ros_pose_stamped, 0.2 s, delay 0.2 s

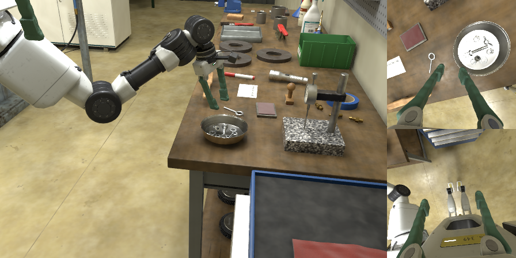R 353 28 419, 0 0 -100, 0 -100 0, 124. L 653 584 84, 27 10 -96, -51 -83 -23, 40. Camera 728 -476 593, -13 85 -50, 99 16 1
right_pose: {position: {x: 0.3534, y: 0.0285, z: 0.4189}, orientation: {x: 1.000, y: 0.000, z: 0.001, w: 0.000}}
right_gripper: {position: 0.1240}
left_pose: {position: {x: 0.6531, y: 0.5844, z: 0.0836}, orientation: {x: -0.949, y: 0.278, z: -0.119, w: 0.086}}
left_gripper: {position: 0.0399}

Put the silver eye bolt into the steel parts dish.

right_pose: {position: {x: 0.3535, y: 0.0281, z: 0.4189}, orientation: {x: 1.000, y: 0.000, z: 0.001, w: 0.000}}
left_pose: {position: {x: 0.6762, y: 0.6473, z: 0.0833}, orientation: {x: -0.981, y: 0.140, z: -0.128, w: 0.049}}
left_gripper: {position: 0.0478}
